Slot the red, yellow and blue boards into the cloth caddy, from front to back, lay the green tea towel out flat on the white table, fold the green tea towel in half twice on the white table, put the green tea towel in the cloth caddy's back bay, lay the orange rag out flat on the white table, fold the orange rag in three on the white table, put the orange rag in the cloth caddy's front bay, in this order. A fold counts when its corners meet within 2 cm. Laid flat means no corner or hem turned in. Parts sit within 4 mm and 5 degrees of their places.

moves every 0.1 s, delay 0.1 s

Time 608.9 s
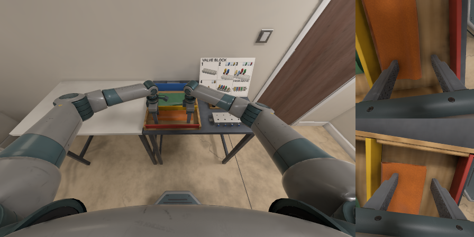C552 R520671386500600501502501400070e585597331 L463671384500600500502500400070e401584329 E500552

hold
R500499499 L500498499
R500497499 L499496499
R500495499 L499494499
R500493499 L500492499
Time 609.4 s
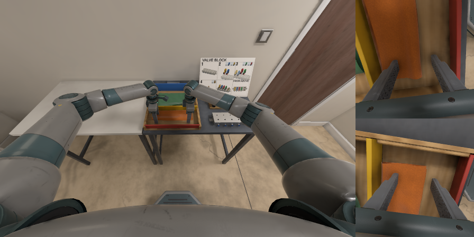C552 R520671386500600501502501400070e585597331 L463670384500600500502500400070e401584329 E500552

R500491499 L500491499
R500490499 L501491499
R501490498 L500492499
R501491498 L500492498
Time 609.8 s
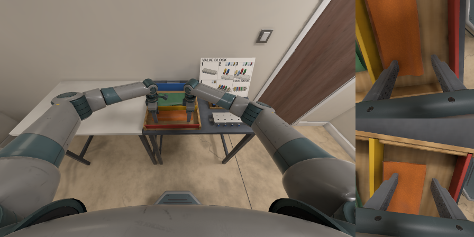C552 R520669386500600501502501400070e585596331 L463668384500600500502500400070e400583329 E500552

R501492498 L500492498
R500492499 L500493498e501494503
Re499495503
hold
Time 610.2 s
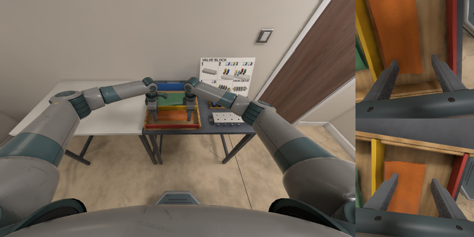C552 R520666386500600501502501400070e586595331 L463666384500600500502500400070e400581329 E500552

L501497499
hold
hold
hold
L500499499
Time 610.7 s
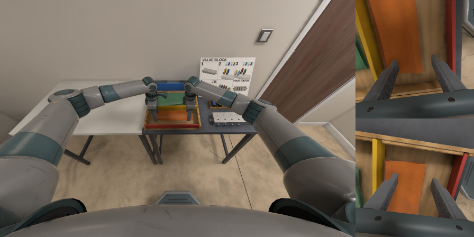C552 R520665386500600501502501400070e586593332 L463665384500600500502500400070e400580329 E500552

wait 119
R501496497 L500496498
R502493496501500500500 L499492498501500500500
R503486495502500500500 L498486496502500500500
R504480495503500500500 L497480495503500500500
R505475494503500500500 L497475494504500500500
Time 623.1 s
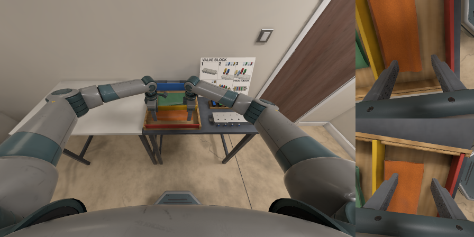C552 R520663385500600502502502400070e587593332 L462663383500600501502501400070e398579329 E500552

R506473493503500500500 L496473494
R506477494 L498476495503500500500
R504483496 L499482496
R503490498
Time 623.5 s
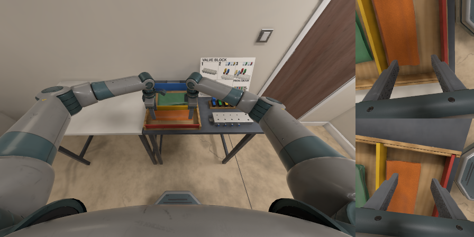C552 R522656384500600505502505400070e592590332 L461655382500600505502505400070e394576328 E500552

hold
hold
hold
R501497496501500500540 L499497496501501500540
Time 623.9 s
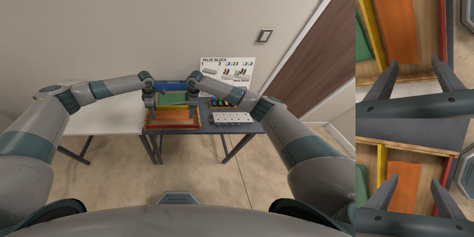C552 R522654384500600505502505400070e593589332 L461654382500600505502505400070e393575328 E500552

R503495493502500500540 L498495493502501500540
R506492488504500500540 L495491488504500500540
R510488482506500501518 L492487483505500500518
R513483476508500501500 L487482477507500500500
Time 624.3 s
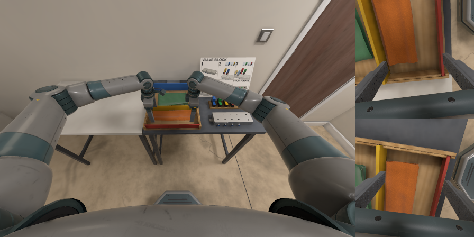C552 R523653381500600507502507400128e594589331 L461652379500600507502507400128e391574327 E500552

R516480470509500500500 L484479473509500500500
R517477467509500500500 L482477469510500500500
R518476466509500500500 L482477467510500500500
R519475467509500500500 L482476467509500500500
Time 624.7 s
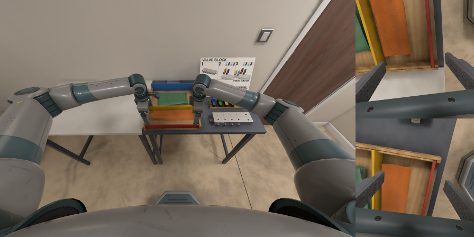C552 R528646373499598518502518402128e604589327 L456646371500598518502517402128e382572322 E500552

R519475468509500500500 L482476468509500500500
R519476468510500500500 L483475468509500500500
R519477467510500500500 L483476467510500500500e473489478
R519478466510500500500 L483476467510500500500
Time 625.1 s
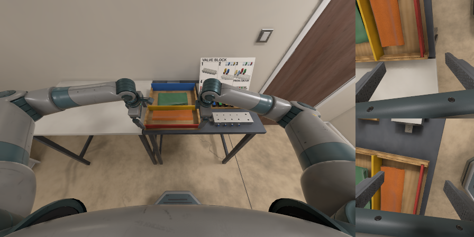C552 R534639363499596529501529404128e615588322 L450638362500596528502528404128e372569314 E500552

R519478467509500500500 L483478467509500500500
R517479469508500500500 L484480470508500500500
R514481474507500500500 L486483473507500501500
R511485480506500500500 L490486479506500501500
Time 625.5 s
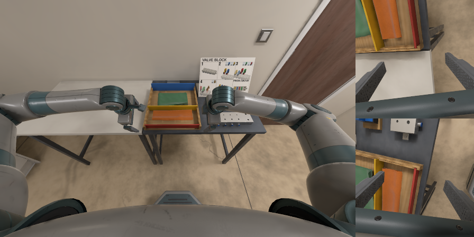C552 R540632353499592539501539408128e623586318 L445631352500592538502538408128e363566307 E500552

R508489486 L493490485
L496494491502500500500
hold
hold
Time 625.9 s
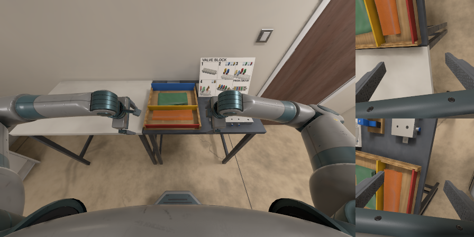C552 R542629349499591542501543409128e626585316 L442629348500591542501542409128e360565303 E500552

R500499498
hold
hold
hold
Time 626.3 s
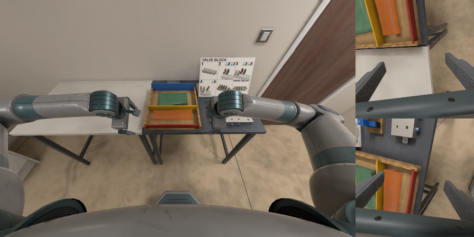C552 R543629349499591542501542409128e626585316 L442629347500591542502542409128e359565303 E500552

hold
hold
hold
hold
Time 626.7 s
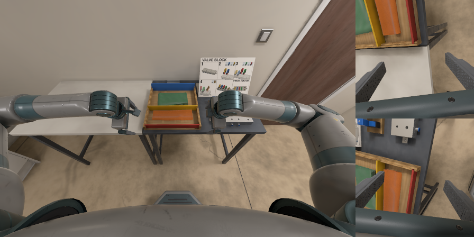C552 R543629349499591542501542409128e626585316 L442629347500591542502542409128e359565303 E500552

done
